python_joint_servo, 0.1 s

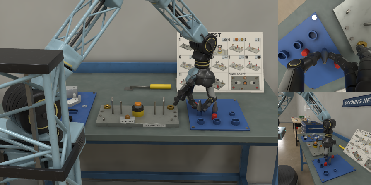R joints 41 41 -5 93 4 46 -107, 576 -501 46, 0 0 -100, 50 86 0, 18, tips 0 -22 175, 30 101 174, 0 19 177, -30 102 173. Torso joints 478. Base. Camera -911 -462 750, 91 13 -40, 14 -99 -1
arm.servo_j([0.713, 0.707, -0.083, 1.631, 0.076, 0.807, -1.871])
arm.gripper.move(0.018)
arm.move_thumb(0.000, -0.022, 0.175)
arm.move_index(0.030, 0.101, 0.174)
arm.move_middle(0.000, 0.019, 0.177)
arm.move_ring(-0.030, 0.102, 0.173)
torso.move(0.478)
base.move(0.000, 0.000, 0.000)

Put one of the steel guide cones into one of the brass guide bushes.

arm.servo_j([0.708, 0.679, -0.084, 1.629, 0.072, 0.838, -1.863])
arm.gripper.move(0.003)
arm.move_thumb(0.000, -0.010, 0.171)
arm.move_index(0.030, 0.095, 0.175)
arm.move_middle(0.000, 0.000, 0.170)
arm.move_ring(-0.030, 0.099, 0.174)
